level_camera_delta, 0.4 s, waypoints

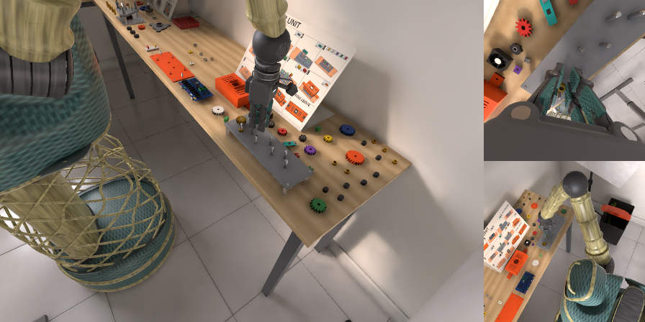R 84 465 562, 0 100 -1, -45 -1 -89, 14. Base. Camera 568, 5 75 66, 100 -7 0

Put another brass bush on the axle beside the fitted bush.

R499501500500500500486 B500500500
